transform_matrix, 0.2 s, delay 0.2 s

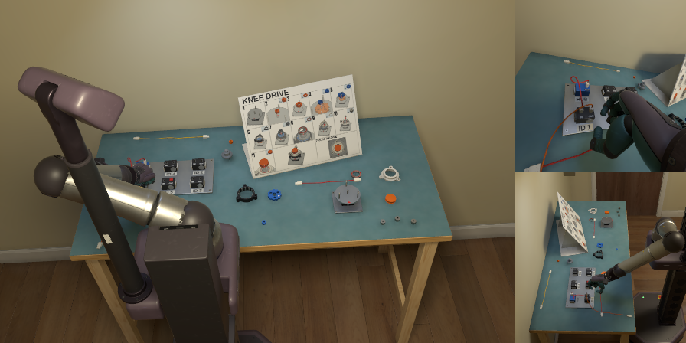R 469 264 78, 18 23 -96, 86 -50 4, 13, tips 17 27 107, 18 66 108, 6 44 74, -10 40 66, -21 39 60. Base. Camera -791 -227 1429, 69 4 -72, -1 -100 -7
matrix: 0.471 0.863 0.184 0.469 0.832 -0.504 0.232 0.264 0.292 0.044 -0.955 0.078; gripper: 0.013; thumb: 0.017 0.027 0.107; index: 0.018 0.066 0.108; middle: 0.006 0.044 0.074; ring: -0.010 0.040 0.066; little: -0.021 0.039 0.060
base: 0.000 0.000 0.000

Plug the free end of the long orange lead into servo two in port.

matrix: 0.706 0.703 0.080 0.428 0.705 -0.709 0.010 0.286 0.064 0.049 -0.997 0.071; gripper: 0.012; thumb: 0.017 0.028 0.107; middle: 0.007 0.044 0.074; little: -0.021 0.039 0.059
